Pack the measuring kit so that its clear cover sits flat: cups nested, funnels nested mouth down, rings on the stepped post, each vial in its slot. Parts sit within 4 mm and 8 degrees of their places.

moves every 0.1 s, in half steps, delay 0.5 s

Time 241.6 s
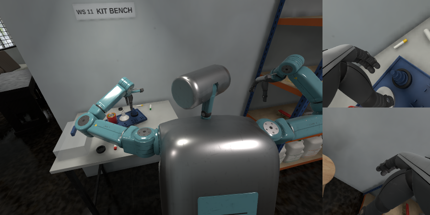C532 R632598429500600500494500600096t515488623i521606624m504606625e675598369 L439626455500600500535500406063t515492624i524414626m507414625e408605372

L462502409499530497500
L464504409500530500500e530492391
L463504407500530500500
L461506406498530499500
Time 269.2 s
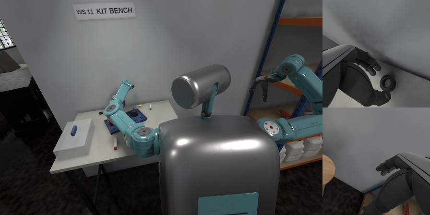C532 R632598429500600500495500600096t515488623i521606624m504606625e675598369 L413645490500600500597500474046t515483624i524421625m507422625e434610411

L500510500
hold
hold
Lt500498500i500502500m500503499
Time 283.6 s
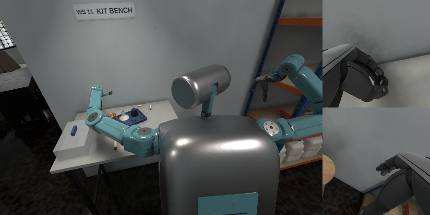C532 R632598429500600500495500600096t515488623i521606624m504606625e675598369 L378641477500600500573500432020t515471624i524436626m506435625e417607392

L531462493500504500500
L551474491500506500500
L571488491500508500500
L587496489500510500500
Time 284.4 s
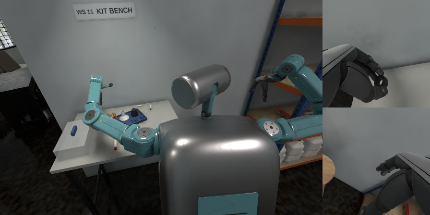C532 R632598429500600500495500600096t515488623i521606624m504606625e675598369 L387626475500600501570500429020t514472624i524437626m506435625e415604389

L599502487499512497500
L599502487499512497500
L596502488498512499500
L587500489498512499500
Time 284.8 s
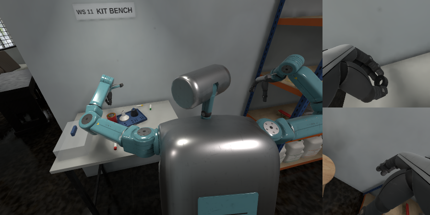C532 R632598429500600500495500600096t515488623i521606624m504606625e675598369 L407626472499600501564501424020t514472624i524437626m506435625e413606385

L576502490498510499500
L557510493501506498500e508500512
L541518495501504498500
L523520497
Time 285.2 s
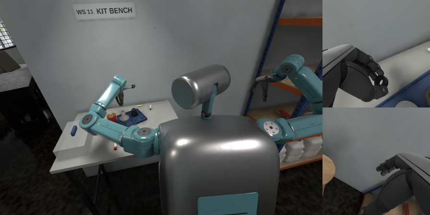C532 R632598429500600500495500600096t515488623i521606624m504606625e675598369 L428626469500600501558501418020t514472624i524437626m506436625e414607388

L512522498498502499500
hold
L500504500
hold
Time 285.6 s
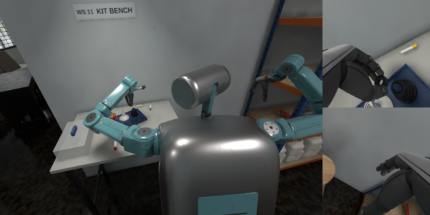C532 R632598429500600500495500600096t515488623i521606624m504606625e675598369 L443628467500600501553501415020t514472624i524437626m506436625e416607390

hold
hold
hold
L498500499
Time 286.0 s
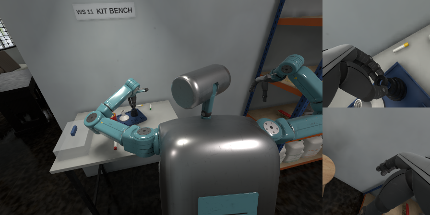C532 R632598429500600500495500600096t515488623i521606624m504606625e675598369 L445631467501600500552500414020t514472624i524437626m506436625e416609391

hold
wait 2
L500502500503500499500
L498504499504500495500
L498506499
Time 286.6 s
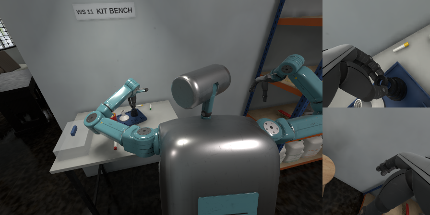C532 R632598429500600500495500600096t515488623i521606624m504606625e675598369 L445631467501600500552500414020t514472624i524437626m506436625e416609390

L498508499
L500508500
L500508500
L500510500
L500510500
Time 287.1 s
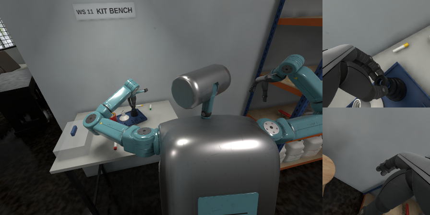C532 R632598429500600500495500600096t515488623i521606624m504606625e675598369 L445632466503600502552500414020t514472624i524437626m506436625e415609389

L500508500
L498506499
L498504499
hold
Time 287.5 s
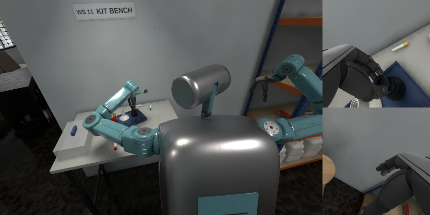C532 R632598429500600500495500600096t515488623i521606624m504606625e675598369 L445634466503600502552500414020t515472624i524437626m506436625e415610388

hold
Lt500494499i500504499m500502499
Lt500498500i500501500m500501500
Lt500501500i500499500m500499500
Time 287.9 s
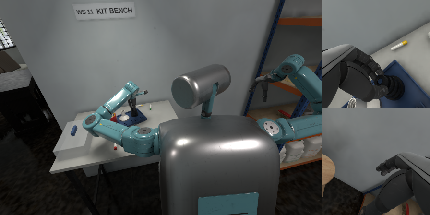C532 R632598429500600500495500600096t515488623i521606624m504606625e675598369 L445635466503600502551500414020t515472624i524437626m506436625e415610388

Lt500501500i499498500m500498500
Lt500502500i500498500m500498500
Lt500502500i500498500m500497500
Lt500505500i500493500m500494500
Lt500506500i500492500m500494500
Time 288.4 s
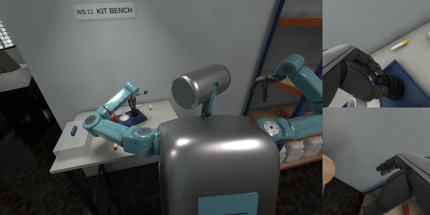C532 R632598429500600500495500600096t515488623i521606624m504606625e675598369 L445635466503600502552500414021t515472625i524436626m506436625e415610388

hold
Li500498499
Lm500499500
hold
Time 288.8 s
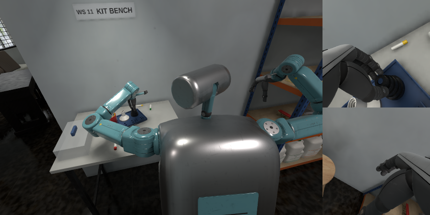C532 R632598429500600500495500600096t515488623i521606624m504606625e675598369 L445635466503600502552500414027t515475625i524433626m506432625e415610388

hold
hold
L501490503t501505499i500495500m500495500
L501476503497500501500t501510499i500489500m500489500
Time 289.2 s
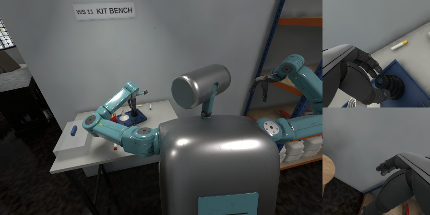C532 R632598429500600500495500600096t515488623i521606624m504606625e675598369 L445635466503600502552500414038t515480625i524427625m506427625e415610388

L504468506497502503500t500515500i500485500m500485500
L507470514498504504500t500517500i500483500m500483500
L513482531498508504500t500516500i500486500m500485500
L519498549499514502500t500510500i500491500
L523508559500518500500
L522510561500518500500
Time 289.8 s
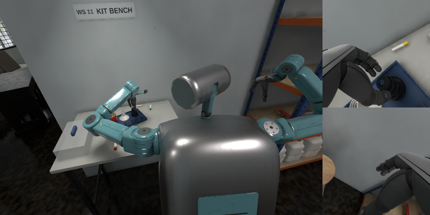C532 R632598429500600500495500600096t515488623i521606624m504606625e675598369 L445632467502600501552500414052t515487624i524419625m506419625e416609390

L520510560502516501500
L517512557502514501500e527498529
L512520544502512501500
L507526531502508501500
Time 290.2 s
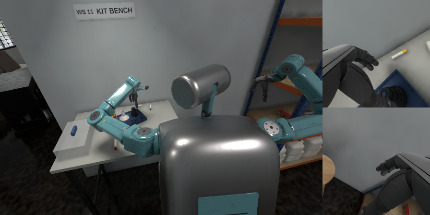C532 R632598429500600500495500600096t515488623i521606624m504606625e675598369 L448629475501600500545500411087t515504624i524402625m506402625e421609397

L505532519
L502532512501502498500
L500530504
L499528502
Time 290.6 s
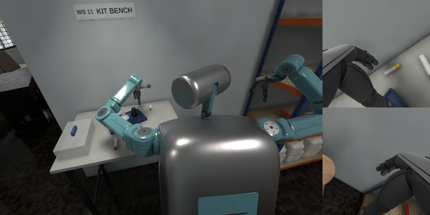C532 R632598429500600500495500600096t515488623i521606624m504606625e675598369 L452632487500600500534500406088t515505624i524402625m506402625e427609404

L500526500
L500520500
L500512500
hold
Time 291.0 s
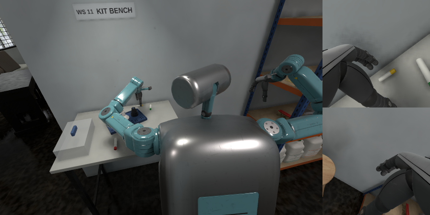C532 R632598429500600500495500600096t515488623i521606624m504606625e675598369 L453638491501600500531500405088t515505624i524402625m506402625e428612405

hold
hold
L500504500
L498510499
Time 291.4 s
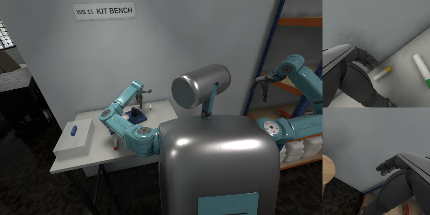C532 R632598429500600500495500600096t515488623i521606624m504606625e675598369 L453643491501600500531500405088t515505624i524402625m506402625e428614404

L498514499
L500514500
L500514500
L500514500
L500514500
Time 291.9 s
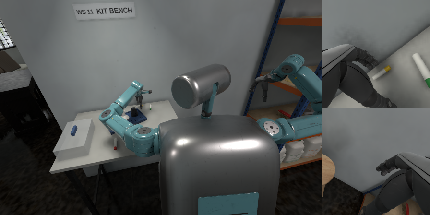C532 R632598429500600500495500600096t515488623i521606624m504606625e675598369 L453644491501600500531500405088t515505624i524402625m506402625e427614404

L500514500
L500512500
L499508502
L499504502
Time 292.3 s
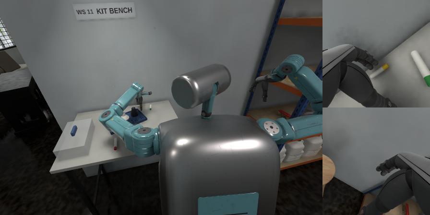C532 R632598429500600500495500600096t515488623i521606624m504606625e675598369 L453647491501600500531500405088t515505624i524402625m506402625e427615404

L500502500
hold
hold
Lt500498500i500504500m500503500
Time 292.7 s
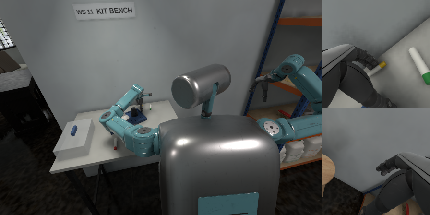C532 R632598429500600500495500600096t515488623i521606624m504606625e675598369 L453649491501600500531500405088t515505624i524402625m506402625e427617403

Lt500495500i500506500m500505500
Lm500505500
Lt500498500i500501500m500501500
Lt500496500i500503500m500503500
Lt500494500i500504500m500504500
